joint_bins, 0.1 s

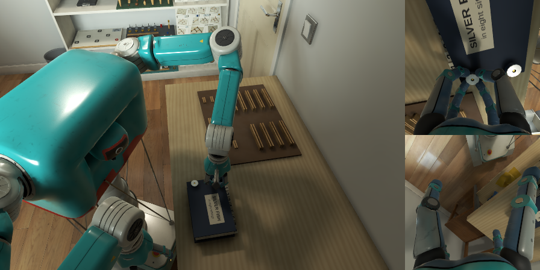R joints 68 69 -53 137 94 -97 54, 321 -240 899, -1 -2 -100, 88 48 -2, 126, tips 0 -72 123, 95 0 110, 0 72 123, -95 0 110. L joints 101 38 -100 104 97 -64 142, 415 82 819, -1 0 -100, -51 -86 1, 19, tips 0 16 123, 16 0 123, 0 -17 123, -17 0 123. Torso joints 362. Base. Camera 526 -369 1549, -22 64 -74, 94 33 0

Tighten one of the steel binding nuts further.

128 128 128 128 128 128 128 255 128 128 128 128 128 128 128 128 128 128 128 128 128 128 128 128 128 128 128 7 128 128 128 128 128 128 128 128 128 128 128 128 128 128 128 128
